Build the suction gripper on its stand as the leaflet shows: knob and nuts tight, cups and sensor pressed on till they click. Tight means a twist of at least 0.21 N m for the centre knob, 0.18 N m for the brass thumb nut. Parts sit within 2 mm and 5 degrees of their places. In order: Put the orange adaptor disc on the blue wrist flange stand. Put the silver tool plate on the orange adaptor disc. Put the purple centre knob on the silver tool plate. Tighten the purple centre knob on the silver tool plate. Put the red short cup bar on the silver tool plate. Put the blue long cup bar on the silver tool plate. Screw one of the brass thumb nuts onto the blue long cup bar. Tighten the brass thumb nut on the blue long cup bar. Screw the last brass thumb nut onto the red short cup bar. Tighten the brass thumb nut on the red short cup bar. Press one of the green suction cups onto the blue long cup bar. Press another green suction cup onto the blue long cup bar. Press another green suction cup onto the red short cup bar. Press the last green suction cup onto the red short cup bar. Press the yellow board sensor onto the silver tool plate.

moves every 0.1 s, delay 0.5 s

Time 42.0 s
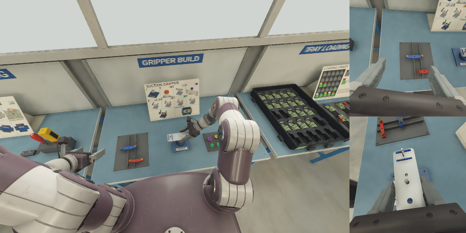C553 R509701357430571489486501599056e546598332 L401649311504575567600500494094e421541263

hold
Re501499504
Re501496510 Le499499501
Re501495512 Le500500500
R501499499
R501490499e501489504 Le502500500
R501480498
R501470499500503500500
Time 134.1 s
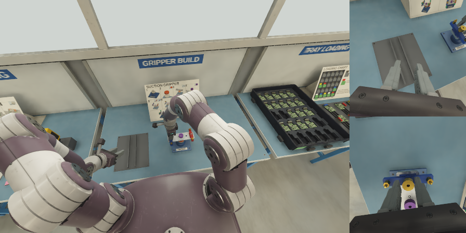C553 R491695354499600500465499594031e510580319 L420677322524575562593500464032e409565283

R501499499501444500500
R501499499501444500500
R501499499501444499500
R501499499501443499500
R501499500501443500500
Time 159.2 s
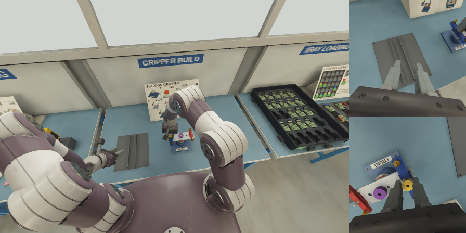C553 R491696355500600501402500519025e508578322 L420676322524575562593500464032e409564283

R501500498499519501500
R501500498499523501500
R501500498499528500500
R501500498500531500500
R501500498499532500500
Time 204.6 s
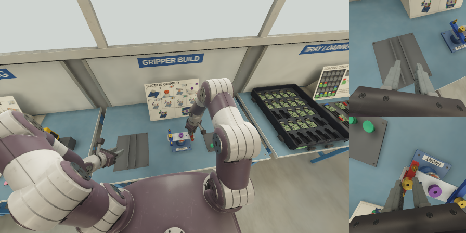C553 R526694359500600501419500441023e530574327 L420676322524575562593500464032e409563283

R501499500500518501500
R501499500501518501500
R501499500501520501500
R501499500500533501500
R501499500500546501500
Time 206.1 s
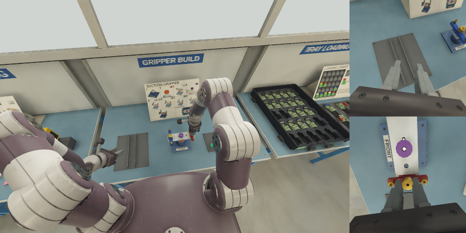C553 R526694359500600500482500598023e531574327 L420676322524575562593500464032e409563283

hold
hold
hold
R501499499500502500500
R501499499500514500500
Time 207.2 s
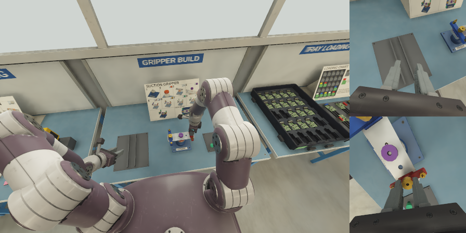C553 R526694359500600500522500597023e530574327 L420676322524575562593500464032e409563283

R500499499500501500510
R500499499500501500507
hold
hold
hold
hold
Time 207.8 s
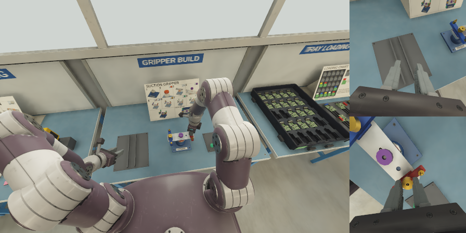C553 R526694359500600500536500593024e530574327 L420676322524575562593500464032e408563283

R501491499501500500509
R502483498501500501500
R510482496502501505500
R519490494504502509500
R529503492506503512500
R535515490507504514500
R537521490507505515500
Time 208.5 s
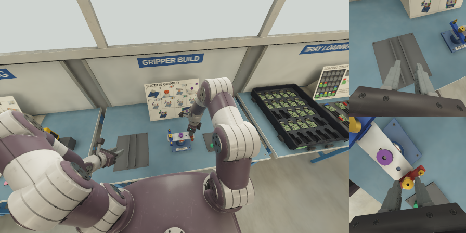C553 R526693359500600501536500593038e530573327 L420676322524575562593500464032e408563283

R535522490507504516500
R532520490508504515500
R530518491508504513500
R527516491506503511500
R524514492505502510500
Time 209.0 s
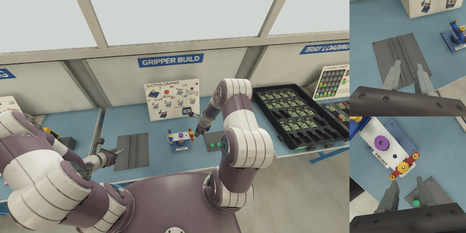C553 R536691356483598509540499591040e543571321 L420676322524575562593500464032e409563283

R522513493505502509500
R519511494505503508500
R516509495503503507500
R513507495502502506500
R510506496502501504500
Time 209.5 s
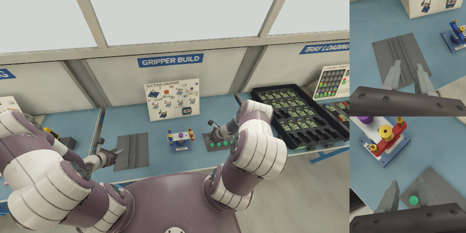C553 R552701352459588523547499588040e562587313 L420676322524575562593500464032e408563284

R507504497502501503500
R504502498
hold
hold
hold
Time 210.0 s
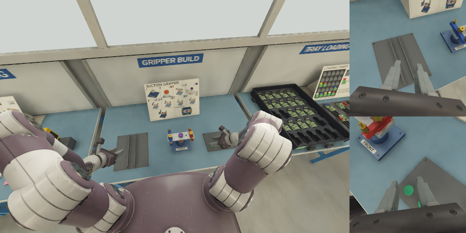C553 R561707349448580531551500586040e574597310 L420676322524575562593500464032e408563284

hold
R499499499
hold
R499499500
hold
hold
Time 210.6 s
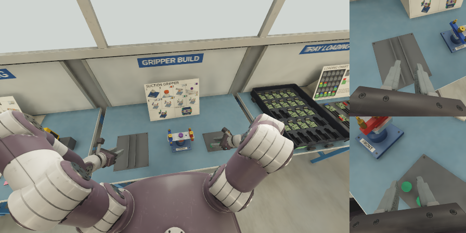C553 R563708348446578532552500586040e576600309 L420676322524575562593500464032e408563284

hold
R496503498
R493507498
R493512498
R495514499
R497514499
R499512499
R500509499
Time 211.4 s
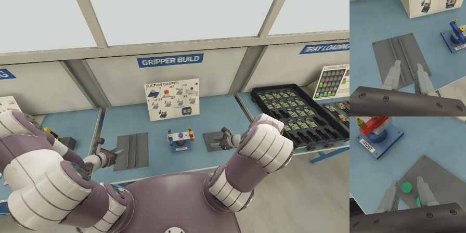C553 R563709348446578532552500586040e576600309 L420676322524575562593500464032e408563284

R501506499
hold
R500500499
hold
hold
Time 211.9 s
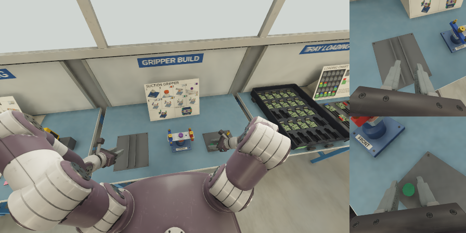C553 R560716348446578532552500586040e576606310 L420676322524575562593500464032e408563283

R500499499500501500460
hold
hold
hold
hold
hold
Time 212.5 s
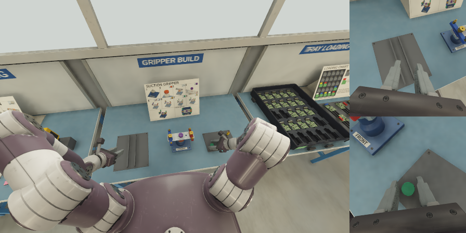C553 R560718348446578533552500586040e576608311 L420676322524575562593500464032e408563284

R499490499
R499479499
R499468499
R499460499
R496452499
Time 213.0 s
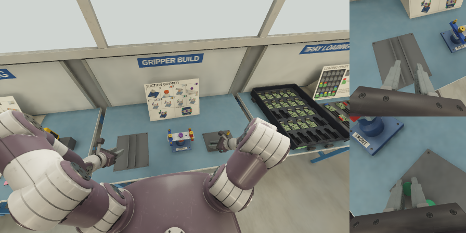C553 R561718348446578533553500585019e576607311 L420676322524575562593500464032e408563283

R490449501
R477455505500499501500
R464464509
R454477513
R448488515e466491503
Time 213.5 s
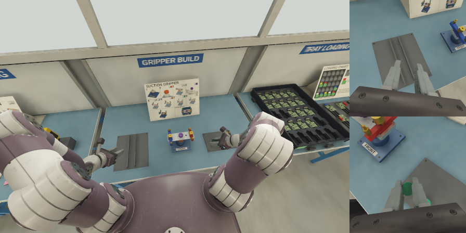C553 R560703348447578533553500585022e574596309 L420676322524575562593500464032e408563284

R446494515e466497504
R447495515e468498504
R447494514e469498504
R447495514e469500503 Le499500500
R448495515
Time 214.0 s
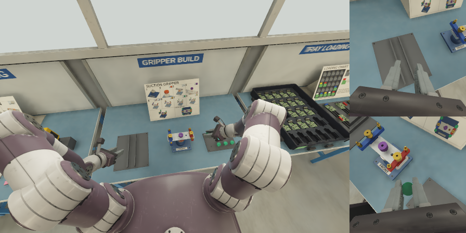C553 R545685353447578533552500585023e562578307 L420675322524575562593500464032e408563284

R449495515
R452495513501501501500
R456495512
R460496511
R464497510
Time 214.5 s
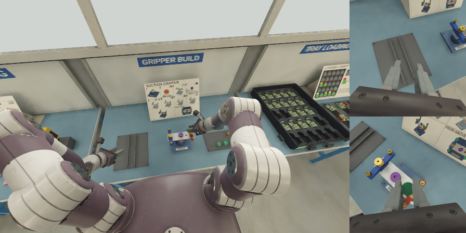C553 R517683361447578532552500585023e545576309 L420675322524575562593500464032e409562283

R469498508
R474500507
R480503506
R487507504
R493508502
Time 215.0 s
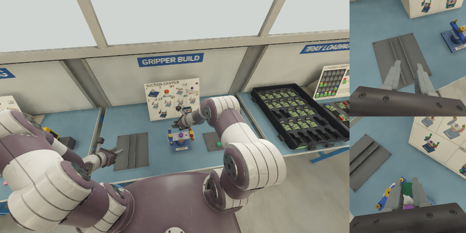C553 R494681369447578533553500585023e532577311 L420675322524575562593500464032e409562283

R499508500
R501505499
hold
hold
hold
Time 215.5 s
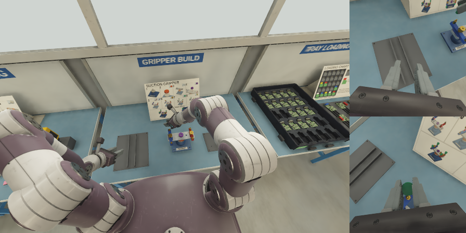C553 R483683372447578533553500585023e525580314 L420675322524575562593500464032e409562283

hold
R501499499
R502499499
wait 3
R501499498
R502500497
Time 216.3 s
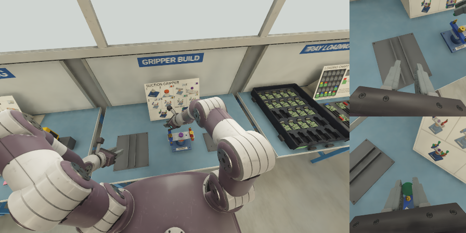C553 R483685372447578534553500585023e525583314 L420675322524575562593500464032e409562283

R504501495
R504501495
R504500495
R503500495
R503501495
R504501495
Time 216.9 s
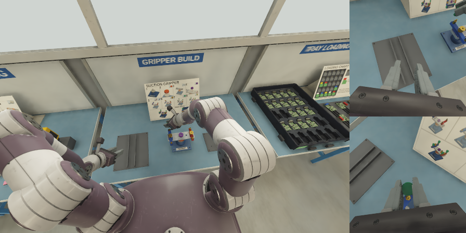C553 R483685372447578534553500585023e525583314 L420675322524575562593500464032e409562283

R504500495
R504500495
R503502496
R502503497
R501504499
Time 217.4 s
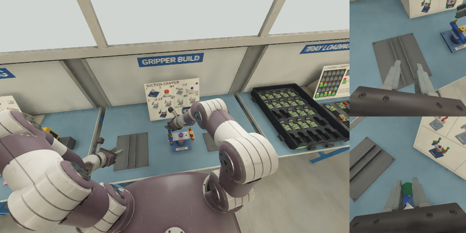C553 R485686370447578534553500585023e526583313 L420675322524575562593500464032e409562283

R500504499
R501505499
R501504499
R501504499
R501504499
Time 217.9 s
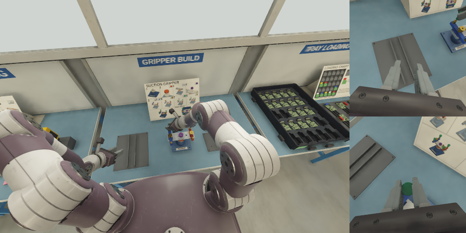C553 R486687368447578534553500585023e527583312 L420675322524575562593500464032e409562283

R501499499
hold
hold
hold
hold
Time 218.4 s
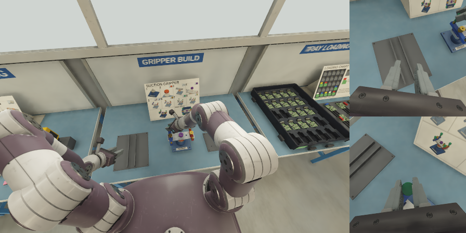C553 R486689368447577534553500585023e526585313 L420675322524575562593500464032e409562283

hold
hold
R501500499499500502500
R502500499499500505500
R501500499498500502500
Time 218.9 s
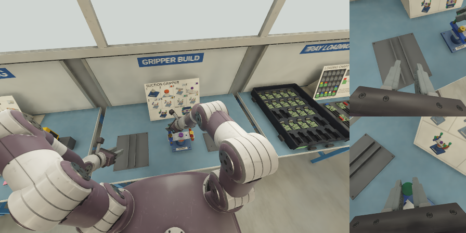C553 R486689368447578534553500585023e526585312 L420675322524575562593500464032e409562283

R501501500496500496500
R500502499499500493500
R500502498504500494500
R500502498507500499500
R501502498506500504500
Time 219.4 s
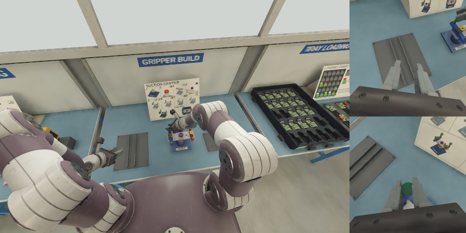C553 R486689368444576533553503585023e527586313 L420675322524575562593500464032e409562283

R502502499501500505500
R502503499496500501500
R501505500
R500507499498500499500
R501499499500500500500
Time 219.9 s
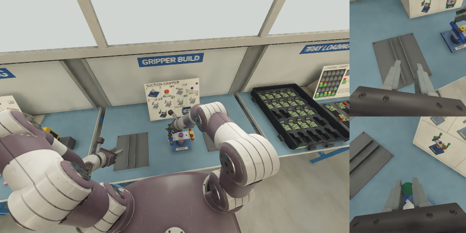C553 R486689368448578536553496585023e526585312 L420675322524575562593500464032e409562284

hold
hold
hold
hold
hold
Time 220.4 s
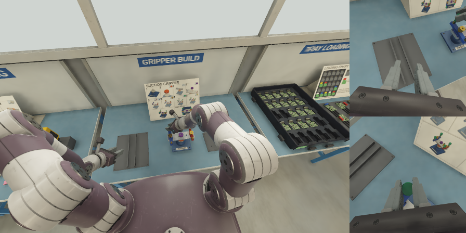C553 R486689369446577534553500585023e527586313 L420675322524575562593500464032e409562284

R501498499500500499500
R501497499
hold
hold
hold
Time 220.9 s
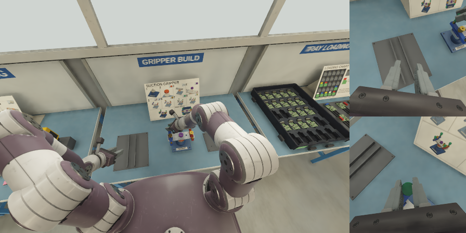C553 R486689368446577534553500585023e527586312 L420675322524575562593500464032e409562283

R501499499
hold
hold
hold
hold
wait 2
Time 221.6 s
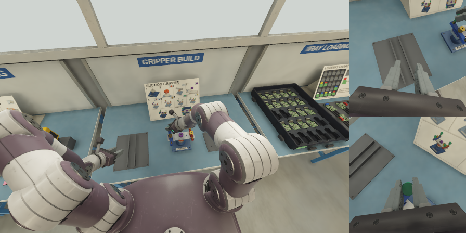C553 R486689368447578534553500585023e526585312 L420675322524575562593500464032e409562283

hold
R501499499500500500513
hold
hold
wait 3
R501489499500500500504 Le496500504
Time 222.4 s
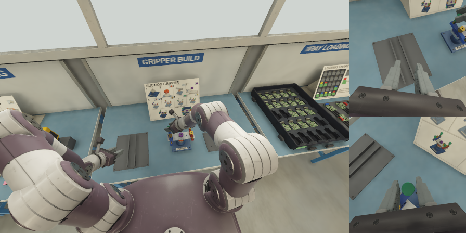C553 R486689368447578533553500585036e526585312 L420675322524575562593500464032e409562283

R502478498
R507469497
R516470495
R533479494500499501500
R548495491
R555507490
R555512490
R555514489
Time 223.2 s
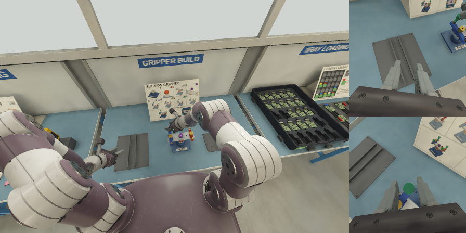C553 R487684367447578534553500585040e527580311 L420677322524575562593500464032e408564284

R555514489500500499500
R555514489
R555514489
R555514489
R555514489
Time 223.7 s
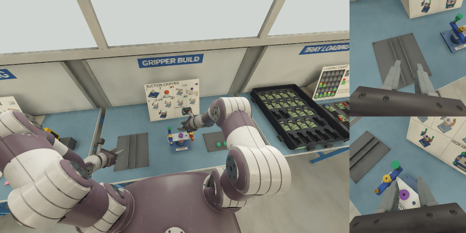C553 R509681364446577533553500585040e540576309 L420676322524575562593500464032e407564284

R554513490
R552513490
R549512490
R546512491
R541513492
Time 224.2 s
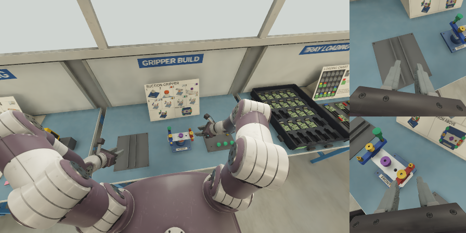C553 R537688358446577533552500585040e557581310 L420676322524575562593500464032e408564284

R535515493
R527518494
R518521495
R510520497
R503518499500500499500
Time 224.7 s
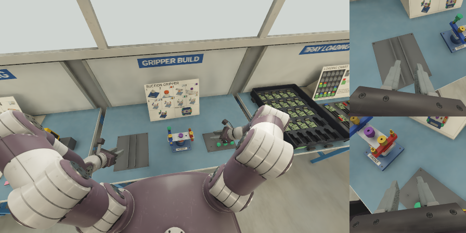C553 R563695353446577533552500585040e573588308 L420676322524575562593500464032e407564284

R500514499
R499510499
R500505499
hold
hold
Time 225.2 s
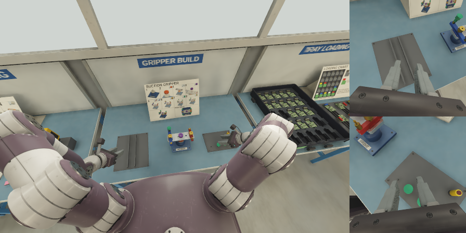C553 R575704350446577533552500585040e582598308 L420676322524575562593500464032e407564284

hold
hold
hold
R499499499
hold
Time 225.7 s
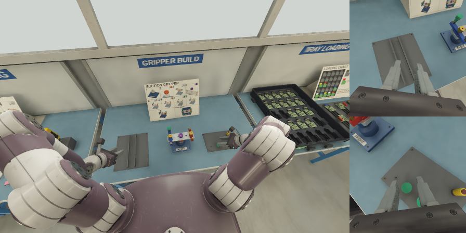C553 R575709350446578533552500585040e583603309 L420676322524575562593500464032e407564284

R499499499
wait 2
R496505498
R493512497500499500500
R493517498
R497517499
R499514499
R500510499
R500505499
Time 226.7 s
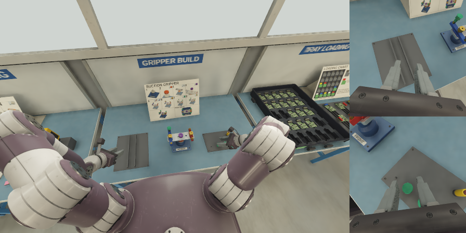C553 R574711350446578533552500585040e583603309 L420676322524575562593500464032e407564284

R500501499
hold
hold
R499499499500500500460
hold
